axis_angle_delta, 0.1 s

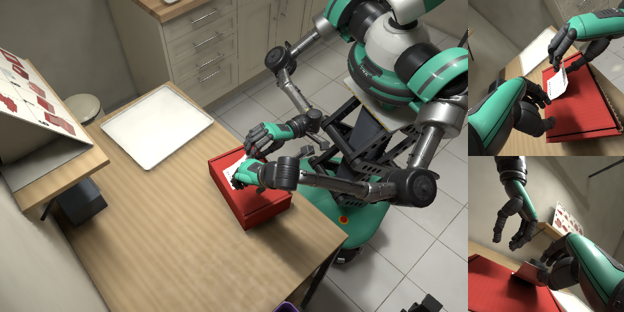R 548 85 969, 83 10 -55, 55 -1 84, 15, tips 15 31 125, 21 61 125, 4 62 125, -13 62 122, -27 64 110. L 593 179 971, 1 -3 -100, -34 94 -3, 23, tips 15 -28 124, 21 -66 125, 4 -66 126, -12 -67 122, -27 -68 109. Base. Camera 824 632 1785, -22 -56 -80, -92 39 -3

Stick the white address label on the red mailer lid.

right position: -0.6 -0.2 -1.5; rotation: -0.65 0.67 -0.37 0.1; gripper: 1.5; thumb: 0.0 0.0 0.0; index: 0.0 0.0 0.0; middle: 0.0 0.0 0.0; ring: 0.0 0.0 0.0; little: 0.0 0.0 0.0
left position: 0.1 -1.1 -0.3; gripper: 2.3; thumb: 0.0 0.0 0.0; index: 0.0 0.0 0.0; middle: 0.0 0.0 0.0; little: 0.0 0.0 0.0
base: 0.0 0.0 0.0
